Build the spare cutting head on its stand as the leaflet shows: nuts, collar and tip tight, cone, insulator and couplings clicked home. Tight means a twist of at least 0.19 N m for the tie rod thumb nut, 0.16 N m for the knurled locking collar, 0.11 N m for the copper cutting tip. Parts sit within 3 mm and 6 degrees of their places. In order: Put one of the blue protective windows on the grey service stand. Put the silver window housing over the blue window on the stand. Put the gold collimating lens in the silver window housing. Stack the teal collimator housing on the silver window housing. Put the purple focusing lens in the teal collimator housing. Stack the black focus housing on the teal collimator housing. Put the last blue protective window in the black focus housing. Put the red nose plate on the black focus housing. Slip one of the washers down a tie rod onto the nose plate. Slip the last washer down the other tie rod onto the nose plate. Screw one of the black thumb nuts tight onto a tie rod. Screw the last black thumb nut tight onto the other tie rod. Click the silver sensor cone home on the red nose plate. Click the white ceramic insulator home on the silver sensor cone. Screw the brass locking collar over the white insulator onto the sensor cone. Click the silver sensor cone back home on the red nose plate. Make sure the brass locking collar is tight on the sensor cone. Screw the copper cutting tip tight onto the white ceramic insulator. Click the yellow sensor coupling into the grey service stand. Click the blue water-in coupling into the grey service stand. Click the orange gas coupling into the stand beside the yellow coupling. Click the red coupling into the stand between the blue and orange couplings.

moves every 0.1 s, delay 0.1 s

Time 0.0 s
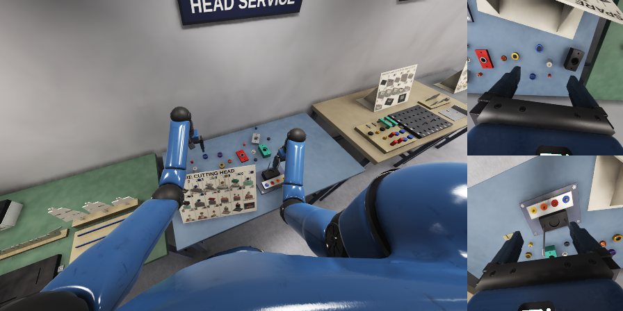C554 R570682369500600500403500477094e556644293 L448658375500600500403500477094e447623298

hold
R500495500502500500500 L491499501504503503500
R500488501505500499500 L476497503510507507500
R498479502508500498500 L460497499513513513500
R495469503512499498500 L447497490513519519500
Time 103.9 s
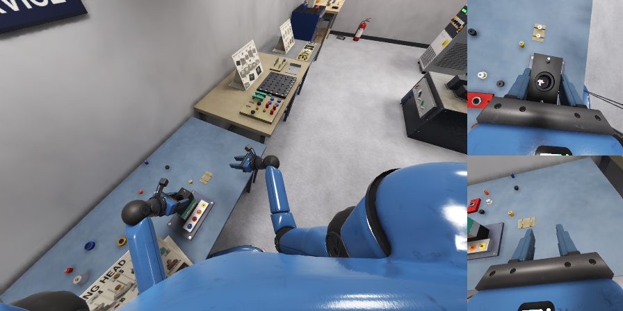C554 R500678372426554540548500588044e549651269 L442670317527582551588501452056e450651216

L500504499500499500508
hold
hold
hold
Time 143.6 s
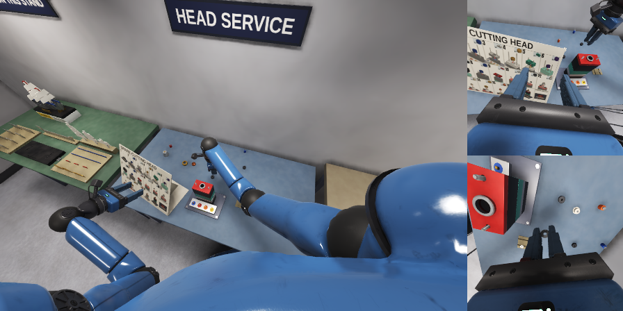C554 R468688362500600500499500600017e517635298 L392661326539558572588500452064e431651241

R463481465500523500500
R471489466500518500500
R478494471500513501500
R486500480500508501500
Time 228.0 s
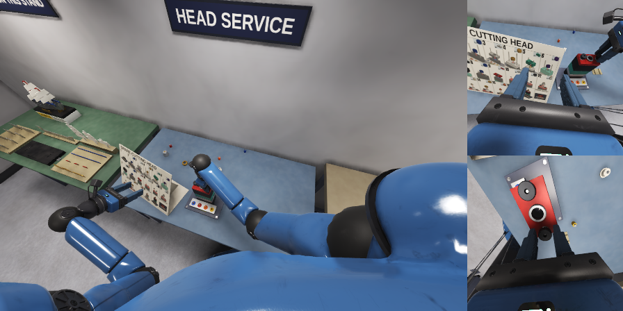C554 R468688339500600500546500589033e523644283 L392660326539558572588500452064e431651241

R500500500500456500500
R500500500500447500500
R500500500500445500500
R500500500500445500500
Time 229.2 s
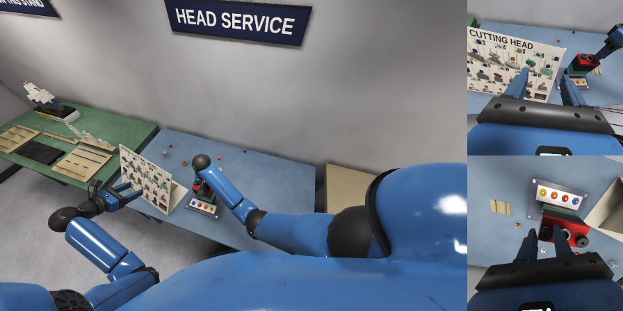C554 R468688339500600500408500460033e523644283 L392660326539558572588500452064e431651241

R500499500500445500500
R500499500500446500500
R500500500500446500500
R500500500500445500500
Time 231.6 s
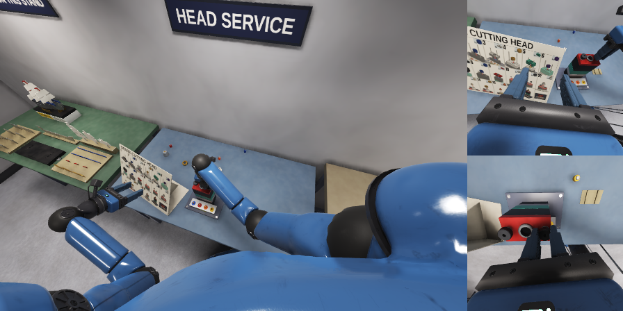C554 R468688339500600500593500464022e524644283 L392660326539558572588500452064e431651241

R501500500500555500500
R501500500500556500500
R501500500500556500500
R502500500500555500500
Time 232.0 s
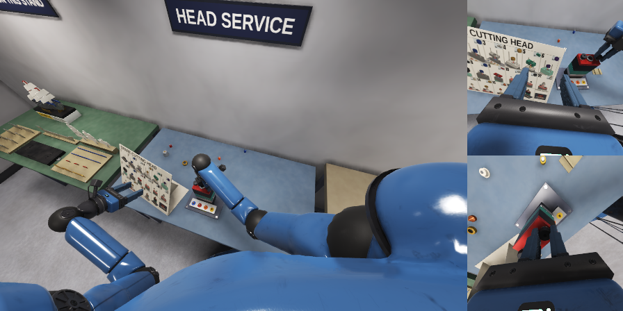C554 R468688339500600500535500406022e523644283 L392660326539558572588500452064e431651241

R502500499500555500500
R502500499500556500500
R502500499500556500500
R502500499500555500500
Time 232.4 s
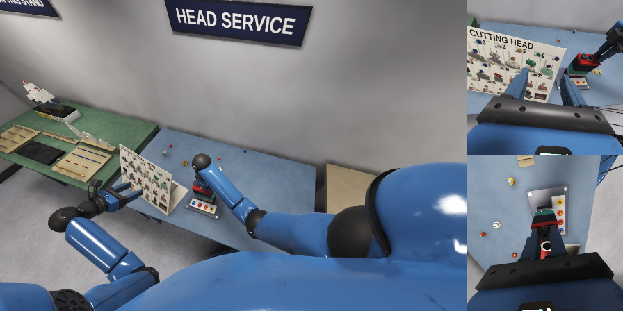C554 R468688339500600500453500412022e524644283 L392660326539558572588500452064e431651241

R502500499500555500500
R501500499500556499500
R501500499500556499500
R501500499500555500500
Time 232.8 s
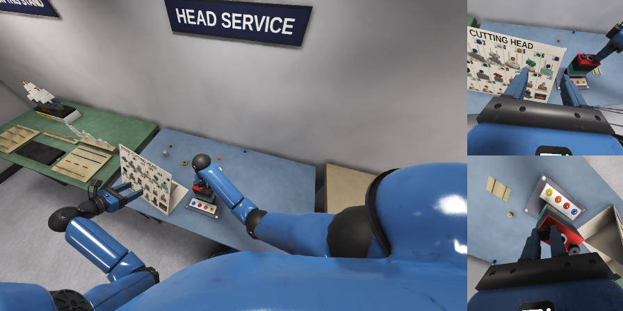C554 R468688339500600500403500477022e523644283 L392660326539558572588500452064e431651241

R501501498500555500500
R501501498500555500500
R501501498500555500500
R501501499500555500500
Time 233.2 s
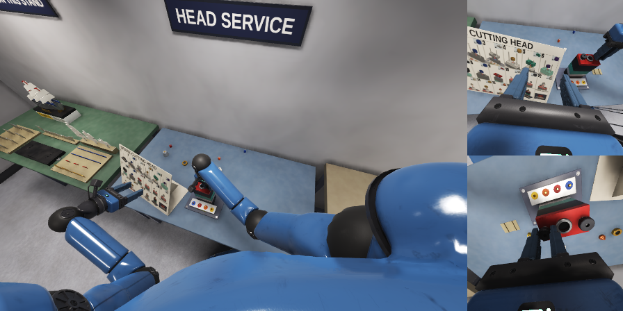C554 R468688339500600500425500566022e523644283 L392660326539558572588500452064e431651241

R501501499500555500500
R500501499500555500500
R500501499500555500500
R500501499500555500500
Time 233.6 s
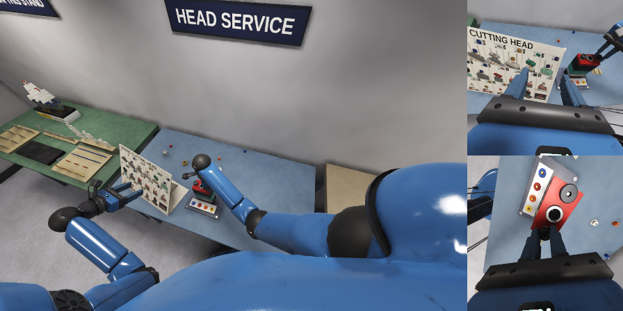C554 R468688339500600500489500599022e523644283 L392660326539558572588500452064e431651241

R500501499500551500500
R500501499500531500500
R500501499500511500500
hold
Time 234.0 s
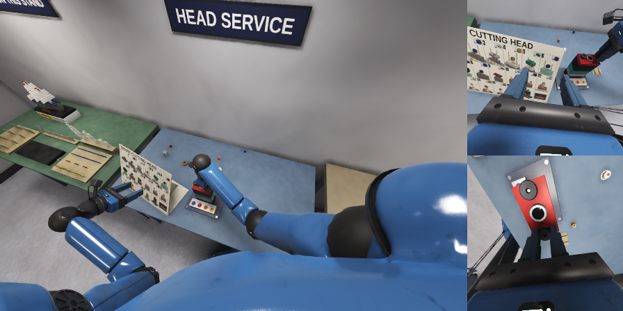C554 R468688339500600500547500588022e523644283 L392660326539558572588500452064e431651241

hold
R500501500500499500511
hold
hold
hold
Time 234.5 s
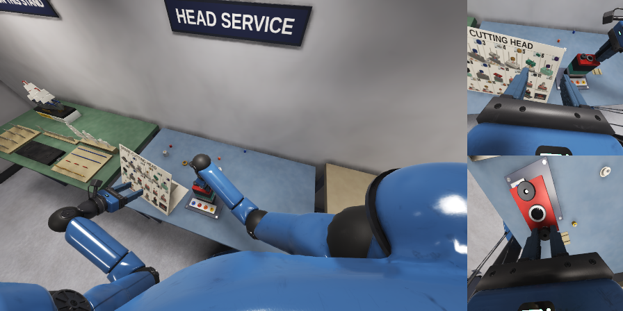C554 R468688339500600500548500588029e523644283 L392660326539558572588500452064e431651241

R500499500500496500500
R500499500500476500500
R500499500500455500500
R500500499500447500500
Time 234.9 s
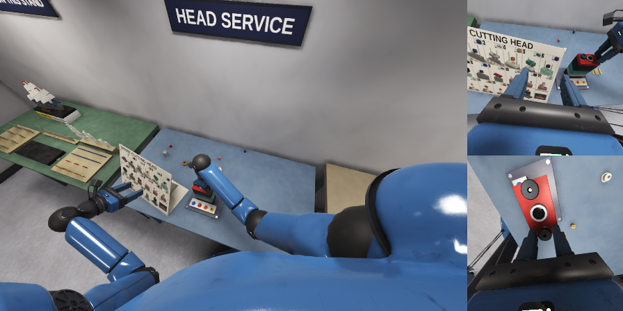C554 R468688339500600500524500597033e523644283 L392660326539558572588500452064e431651241

R500500499500446500500
R500500500500445500500
R500500500500445500500
R500500500500445500500
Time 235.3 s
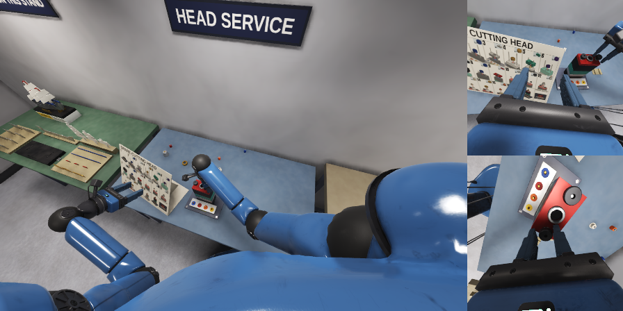C554 R468688339500600500435500576033e524644283 L392660326539558572588500452064e431651241

R500499500500445500500
R500499500500445500500
R501500500500445500500
R501500500500445500500
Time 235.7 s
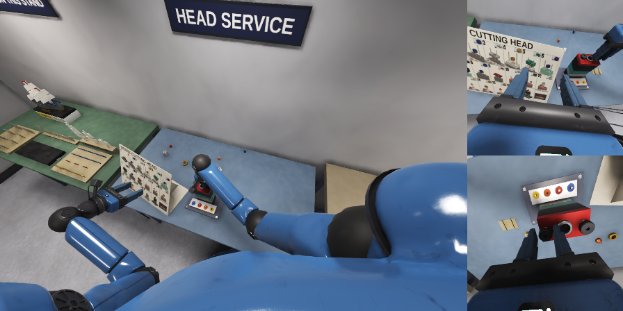C554 R468688339500600500401500512033e524644283 L392660326539558572588500452064e431651241

R500500500500445500500
R500500500500446499500
R500500500500446499500
R500499499500445500500
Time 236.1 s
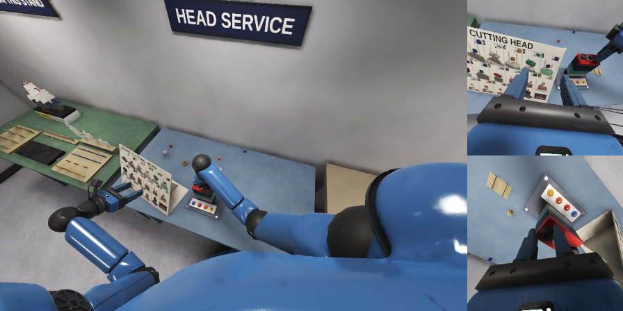C554 R468688339500600500425500434033e523644283 L392660326539558572588500452064e431651241

R500499499500445500500
R500500500500445500500
R500500500500445500500
R500500500500445500500
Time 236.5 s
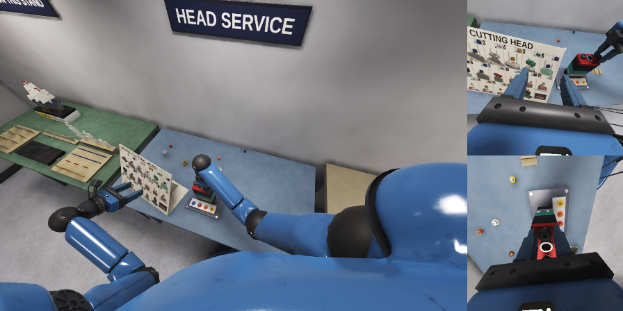C554 R468688339500600500500500400033e524644283 L392660326539558572588500452064e431651241

R500500500500445499500
R500500500500445499500
R500499500500445500500
R500499500500445500500
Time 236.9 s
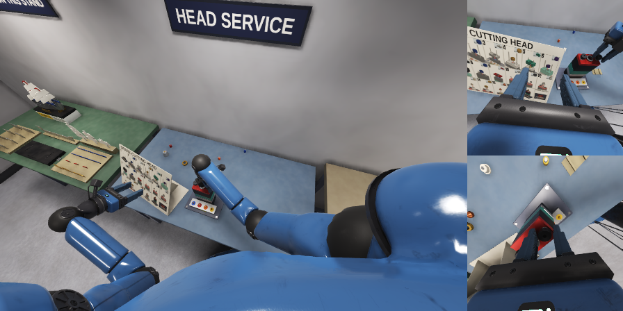C554 R468688339501600500575500433033e523644283 L392660326539558572588500452064e431651241

R501500500500445500500
R501500500500446500500
R500500500500449500467
R500500500500468500500
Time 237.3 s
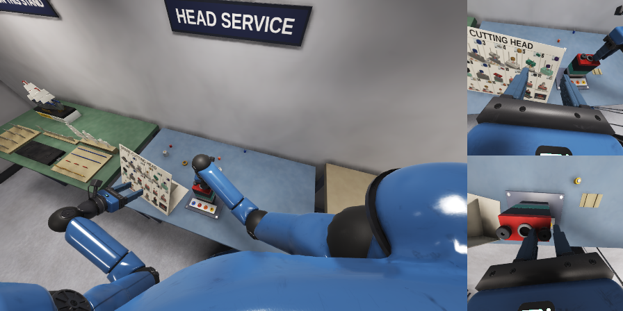C554 R468688339500600500599500511033e523644283 L392660326539558572588500452064e431651241

hold
hold
R500499499500500500500
hold
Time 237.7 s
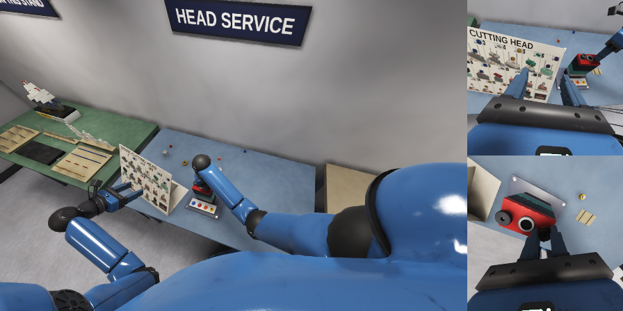C554 R468688339500600500596500529022e524644283 L392660326539558572588500452064e431651241

R501499500500504500500
R501499500500524500500
R501500500500544500500
R501500500500553500500
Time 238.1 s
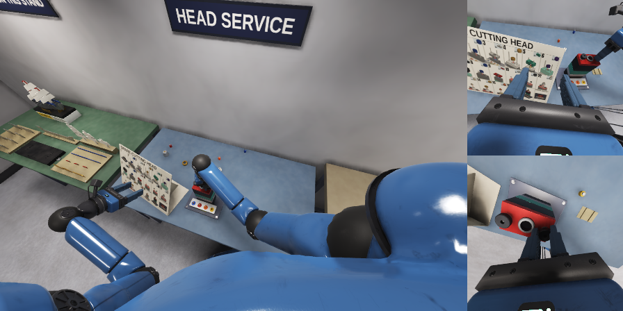C554 R468688339500600500600500504022e524644283 L392660326539558572588500452064e431651241

R501500500500555500500
R501500500500555500500
R501500500500555500500
R501500499500555500500
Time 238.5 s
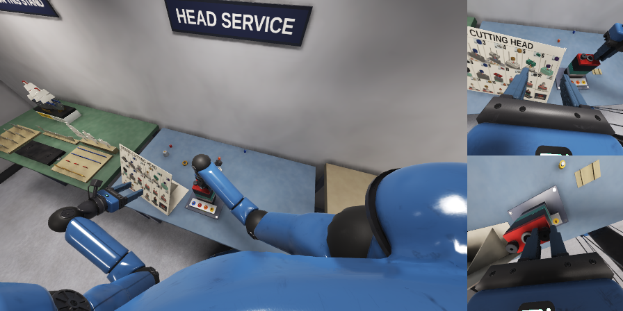C554 R468688339500600500570500428022e524644283 L392660326539558572588500452064e431651241

R501500499500554500500
R501500499500555500500
R501500499500555500500
R501500499500555500500
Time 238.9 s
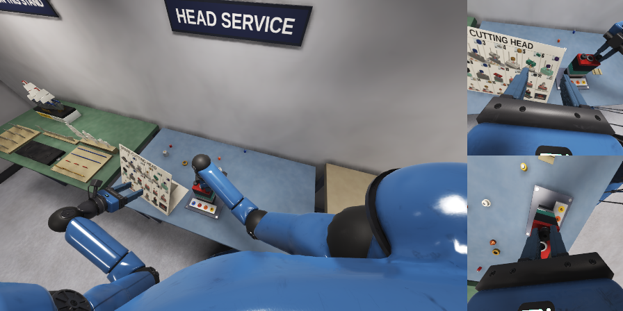C554 R468688339500600500493500400022e524644283 L392660326539558572588500452064e431651241

R501500499500555500500
R501500499500555500500
R501500499500555500500
R501500499500554500500
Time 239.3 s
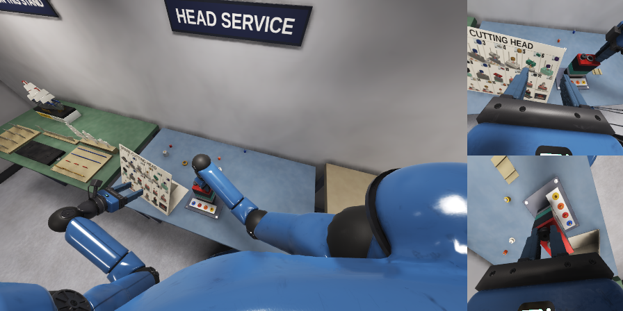C554 R468688339500600500420500439022e524644283 L392660326539558572588500452064e431651241

R501500499500554500500
R501500499500555500500
R501500499500555500500
R501500499500555500500
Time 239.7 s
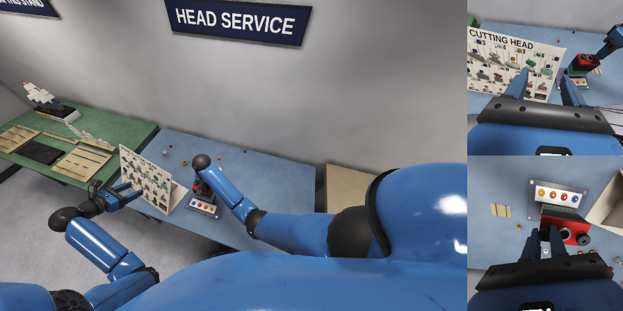C554 R468688339500600500402500519022e524644283 L392660326539558572588500452064e431651241

R501500499500555500500
R501500499500555500500
R501500499500555500500
R501500499500555500500
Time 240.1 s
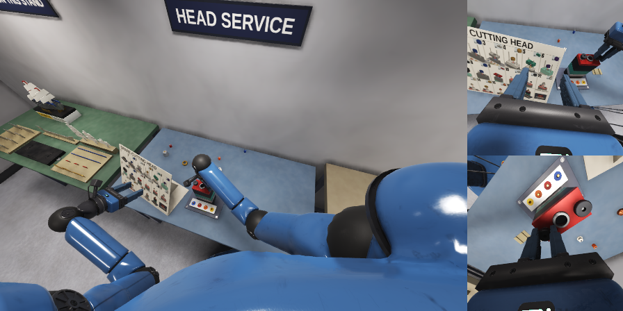C554 R468688339500600500449500586022e524644283 L392660326539558572588500452064e431651241

R501500499500554500500
R500500499500555500500
R500500499500551500500
R501500499500531500500
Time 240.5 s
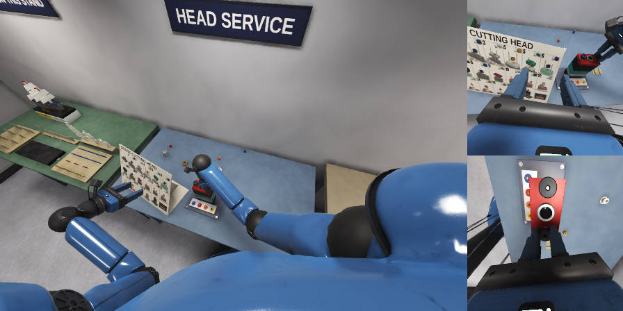C554 R468689339500600500530500595022e524644283 L392660326539558572588500452064e431651241

R501500499500511500500
hold
hold
R501500499500499500511
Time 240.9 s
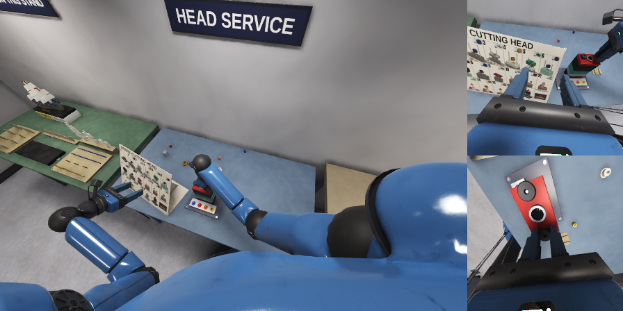C554 R468689339500600500547500588022e524644283 L392660326539558572588500452064e431651241

hold
hold
R500499500500500500500
R500499500500496500500
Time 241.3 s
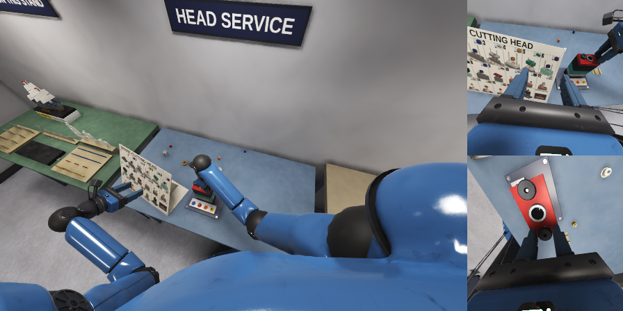C554 R468689339500600500547500588033e524644283 L392660326539558572588500452064e431651241

R500500500500477500500
R500500500500456500500
R500500500500447500500
R500500500500445500500
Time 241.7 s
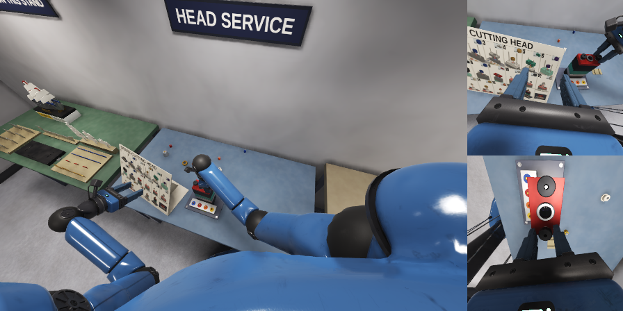C554 R468689339500600500492500600033e524644283 L392660326539558572588500452064e431651241

R500500500500445500500
R500499500500445500500
R499499500500445500500
R499500499500445500500
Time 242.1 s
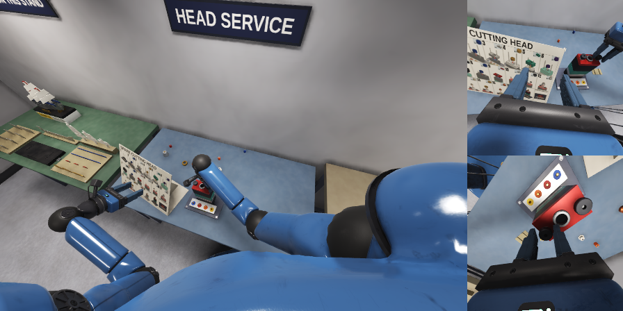C554 R468689339500600500420500560033e523644283 L391660326539558572588500452064e431651241

R500500499500445500500
R500500500500445500500
R500500500500445500500
R501500500500445499500
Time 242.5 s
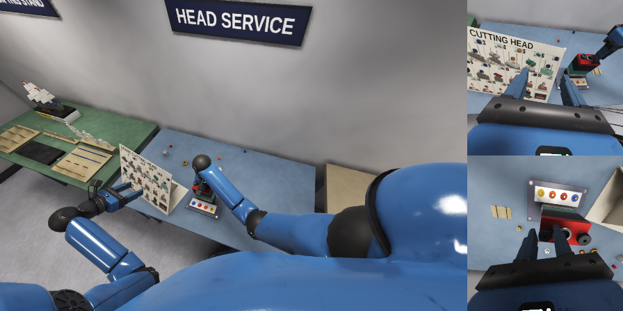C554 R468689339500600500405500470033e524644283 L392660326539558572588500452064e431651241

R501500500500445499500
R500500500500445500500
R500499500500445500500
R500499500500445500500
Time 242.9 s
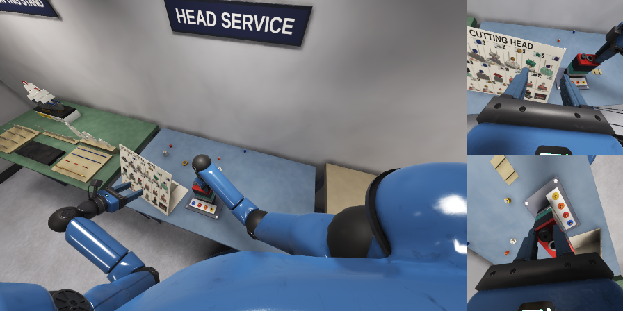C554 R468689339500600500450500413033e524644283 L392660326539558572588500452064e431651241

R500500500500445500500
R500500500500445500500
R500500500500446500500
R500499500500445500500
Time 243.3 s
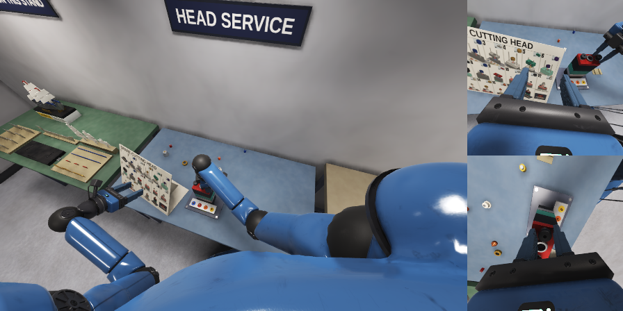C554 R468689339500600500541500409033e524644283 L392660326539558572588500452064e431651241

R500499500500445500500
R500500499500445500500
R500500499500445500500
R500500500500445500500
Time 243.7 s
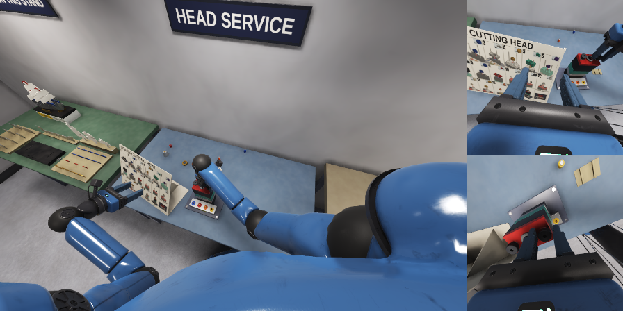C554 R468689339500600500592500461033e524644283 L392660326539558572588500452064e431651241

R500500500500445500500
R500500500500449500467
R500500499500469500500
R500500499500490500500
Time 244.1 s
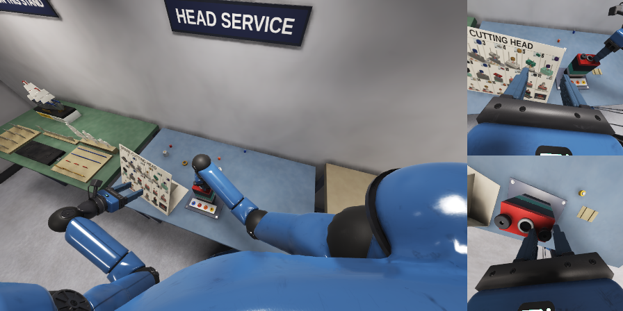C554 R468689339500600500596500529033e523644283 L392660326539558572588500452064e431651241

hold
hold
hold
hold
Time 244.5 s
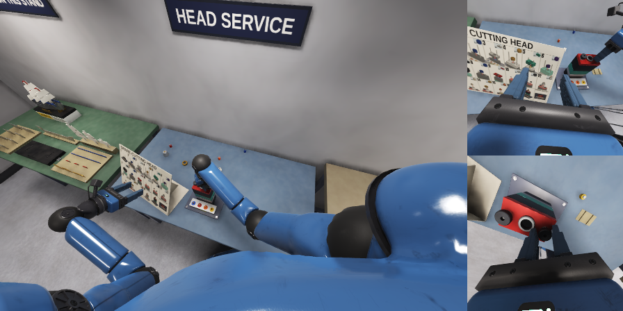C554 R468689339500600500596500529023e524644283 L392660326539558572588500452064e431651241

hold
R501500500500504500500
R501500500500524500500
R501500500500546500500
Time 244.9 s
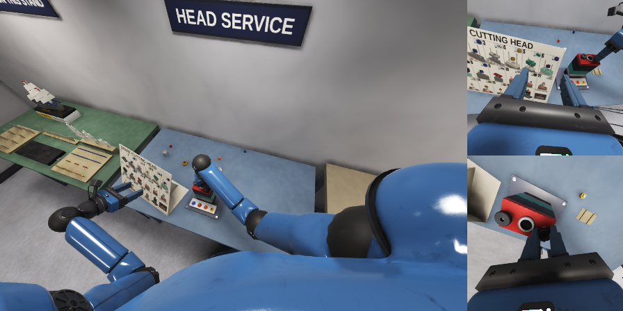C554 R468689339500600500599500514022e524644283 L392660326539558572588500452064e431651241

R501500500500556500500
R501500500500558500500
R501500500500558500500
R501500500500558500500
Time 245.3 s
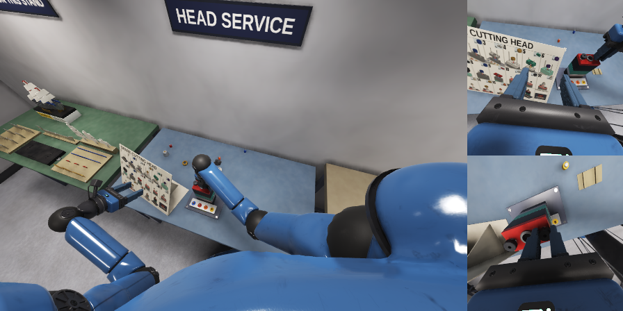C554 R468689339500600500574500433022e524644283 L392660326539558572588500452064e431651241

R501500500500558499500
R502500500500558499500
R502500500500558500500
R502500499500558500500
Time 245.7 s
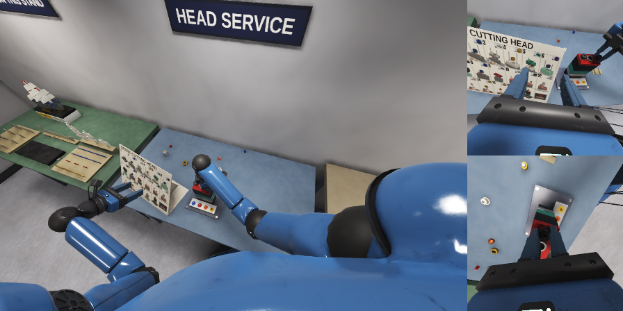C554 R468689339500600500495500400022e524644283 L392660326539558572588500452064e432651241

R502500499500558500500
R502500499500558500500
R502500499500558500500
R502500499500557499500
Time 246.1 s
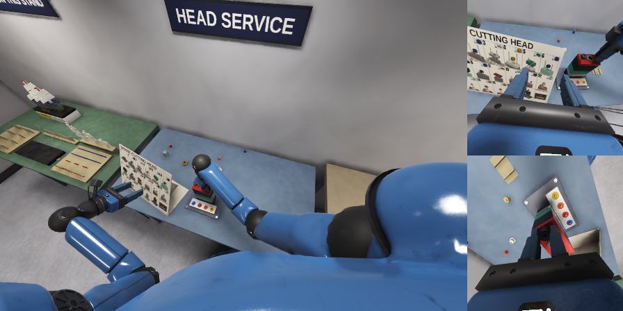C554 R468689339500600500419500442022e524644283 L392660326539558572588500452064e431651241

R502500498500557499500
R501500499500559500500
R501500498500559500500
R501500498500556500500
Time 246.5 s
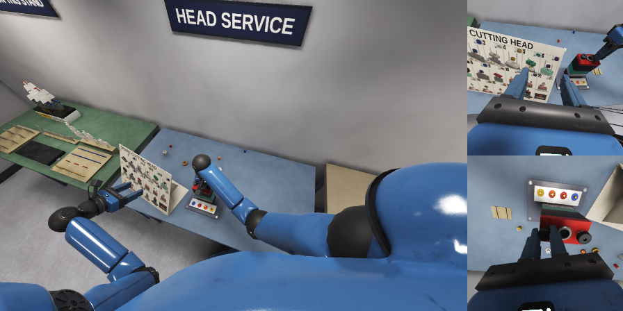C554 R468689339500600500406500535022e524644283 L392660326539558572588500452064e431651241

R500499499500497500500
hold
R500499500500490500500
hold
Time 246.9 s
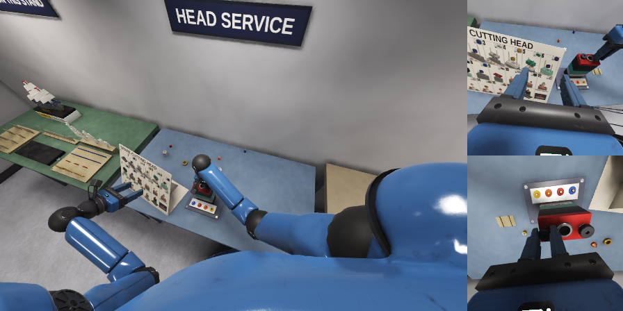C554 R468689339500600500403500524022e524644283 L392660326539558572588500452064e431651241

hold
R500499500500516500500
R500499500500533500500
R500499500500540500500
R500500500500539500500
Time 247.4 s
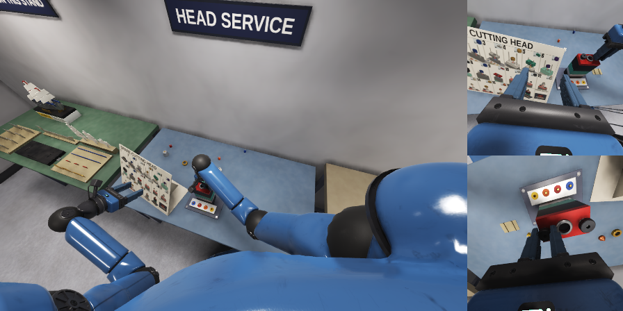C554 R468689339500600500414500552023e523644283 L392660326539558572588500452064e431651241

R500500500500525500500
R500500500500509500509
hold
hold
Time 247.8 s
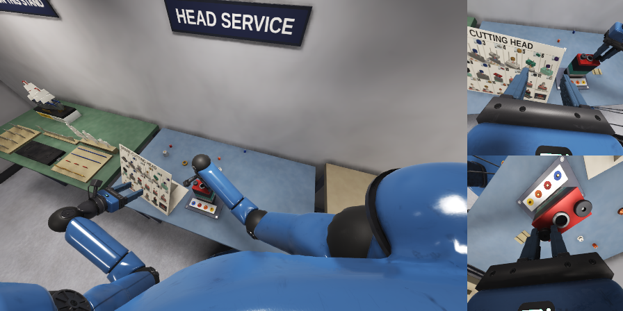C554 R468689339500600500433500574024e523644283 L392660326539558572588500452064e431651241

hold
hold
hold
hold
hold
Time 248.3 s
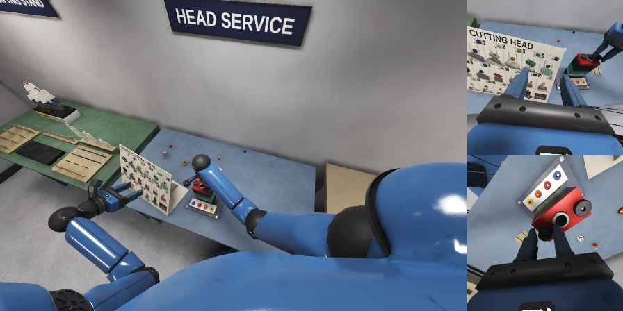C554 R468689339500600500433500575033e523644283 L392660326539558572588500452064e431651241

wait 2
R501485501
R503471506500499500500
R510473525500498500500
R519482544500496500500
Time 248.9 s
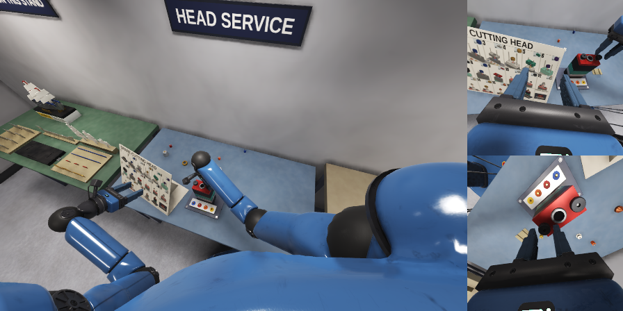C554 R469681342500600500433500574033e522642287 L392660326539558572588500452064e431651241

R526490553500495500500
R531496554500495500500
R534499551500494500500
R537500548501493500500
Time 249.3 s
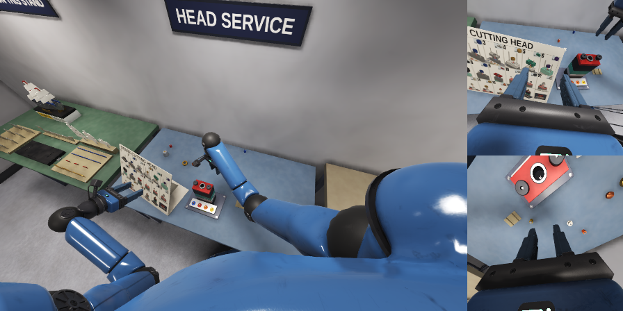C554 R481677364500600500427500569033e524636300 L392660326539558572588500452064e431651241

R542503544501493500500
R547505539501493500500
R552507531501492500500
R555509522500492500500
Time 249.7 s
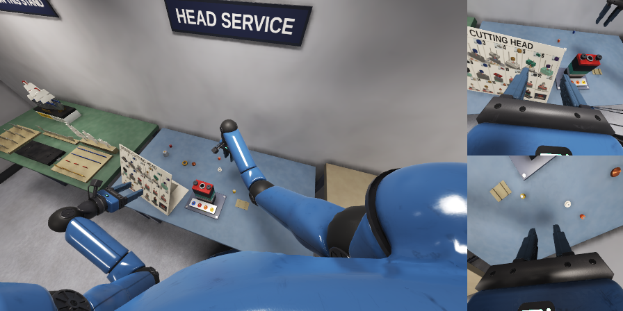C554 R504679384499600500419499559033e531632310 L392660326539558572588500452064e431651241

R558511508500492500500
R559512495501492499500
R557513482501493499500
R553512472500493500500
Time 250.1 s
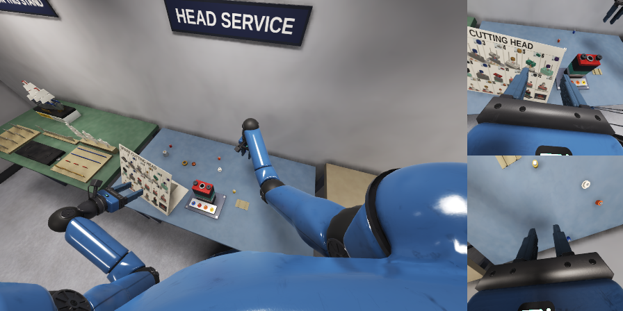C554 R527684384500600500413500550033e542638304 L392660326539558572588500452064e431651240

R548512464500493500500
R544513459500493499500
R540513455500493499500
R536513453500494499500
